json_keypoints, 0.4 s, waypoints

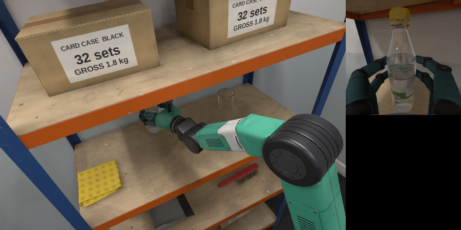R 648 -307 227, 89 -45 0, -45 -89 0, 51, tips 18 -36 146, 18 31 146, -18 31 146, -18 -36 146. Camera 272 243 691, 36 -69 -62, -92 -37 -12
{"arm": {"points": [540.6, -252.3, 226.2, 663.6, -275.2, 226.4, 631.4, -338.4, 226.6], "thumb": [18.4, -36.3, 145.8], "index": [18.4, 30.6, 145.5], "middle": [-18.4, 30.7, 145.6], "ring": [-18.4, -36.4, 146.0]}}

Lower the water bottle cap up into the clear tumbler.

{"arm": {"points": [471.4, -371.8, 228.9, 580.4, -429.5, 228.3, 543.3, -472.0, 228.3], "thumb": [18.4, -5.8, 136.3], "index": [18.4, -12.5, 126.5], "middle": [-18.4, -12.5, 126.5], "ring": [-18.4, 9.1, 128.3]}}
